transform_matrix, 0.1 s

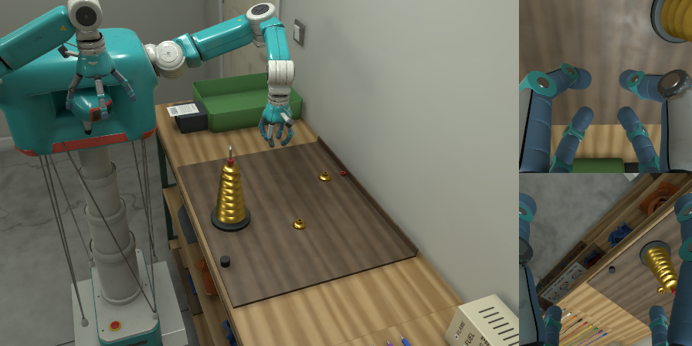R 352 51 452, 0 0 -100, 0 100 0, 126, tips 0 -73 123, 72 0 123, 0 72 123, -72 0 123. L 337 518 245, 0 -1 -100, 71 -71 0, 35, tips 0 24 123, 25 0 123, 0 -24 123, -24 0 123. Base. Camera 1422 36 998, -75 30 -60, 35 94 3
right matrix: -1.000 0.001 -0.002 0.352 0.001 1.000 0.000 0.051 0.002 0.000 -1.000 0.452; gripper: 0.126; thumb: 0.000 -0.073 0.123; index: 0.072 0.000 0.123; middle: 0.000 0.072 0.123; ring: -0.072 0.000 0.123
left matrix: 0.706 0.708 -0.002 0.337 0.708 -0.706 -0.008 0.518 -0.007 0.004 -1.000 0.245; gripper: 0.035; thumb: 0.000 0.024 0.123; index: 0.025 0.000 0.123; middle: 0.000 -0.024 0.123; ring: -0.024 0.000 0.123
base: 0.000 0.000 0.000

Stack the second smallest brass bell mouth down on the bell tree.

right matrix: -1.000 0.001 -0.001 0.352 0.001 1.000 0.000 0.051 0.001 0.000 -1.000 0.452
left matrix: 0.705 0.709 -0.001 0.326 0.709 -0.705 -0.005 0.561 -0.004 0.003 -1.000 0.216; ring: -0.024 0.000 0.122
